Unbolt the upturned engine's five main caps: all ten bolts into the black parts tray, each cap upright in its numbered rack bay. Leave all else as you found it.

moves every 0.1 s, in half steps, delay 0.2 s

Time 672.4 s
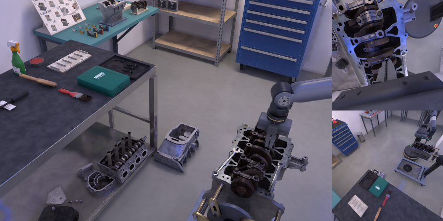C536 R600709478500600500579500439004e678620468

R502500500500610500500
R502500500500608500500
R502500502500610500500
R502498502502612500500
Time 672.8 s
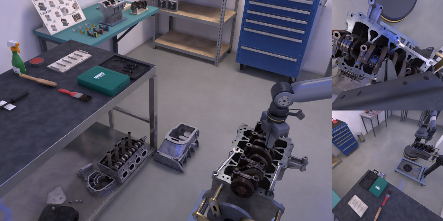C536 R600710477501600500510500401004e678620468

R502498500502610500500
R502498500500608502500
R504498501500608502500
R504498501500610500500
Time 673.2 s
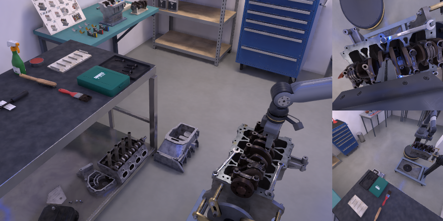C536 R600709477501600500434501425004e678620468

R502500500500608500500
R502500500502608500500
R502498500502610500500
R502498500500610502500
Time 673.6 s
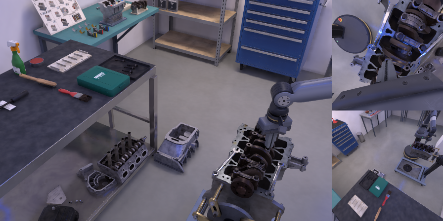C536 R600710477501600500400501497004e678620468

R502498500500610502500
R504498501502608500500
R502498500502610500500
R502500500500610502500
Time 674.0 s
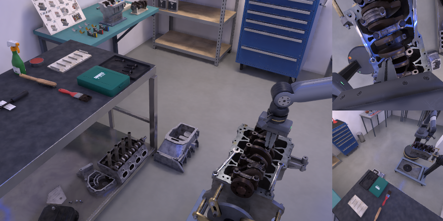C536 R600709477501600501430500571004e678620468

R502500502500604502500
R504504503500564500500
R502508500500522500500
R502514500500504500500
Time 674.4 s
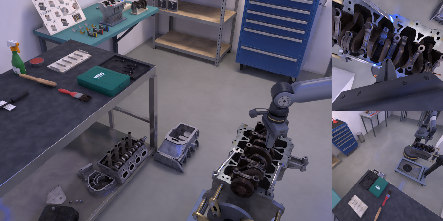C536 R600710478500600500490500600004e678620468

R502514500
R504516501
hold
hold
